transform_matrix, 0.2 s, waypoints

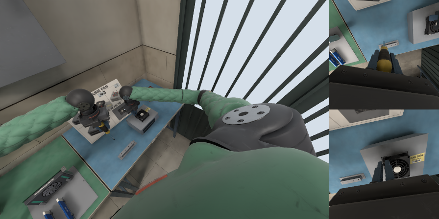R 655 -184 120, 1 -3 -100, 28 -96 3, 8. L 557 18 260, 0 -1 -100, -22 -97 1, 29. Base. Head -38 50. Camera 125 -49 772, 50 -40 -77, -62 -79 0
right matrix: 0.960 0.281 0.009 0.655 0.281 -0.959 -0.028 -0.184 0.001 0.030 -1.000 0.120; gripper: 0.008
left matrix: 0.975 -0.223 0.000 0.557 -0.223 -0.975 -0.007 0.018 0.001 0.007 -1.000 0.260; gripper: 0.029
base: 0.000 0.000 0.000
head: -0.664 0.872

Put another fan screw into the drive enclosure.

right matrix: 0.960 0.282 0.010 0.655 0.282 -0.959 -0.028 -0.184 0.001 0.030 -1.000 0.115; gripper: 0.005
left gripper: 0.000
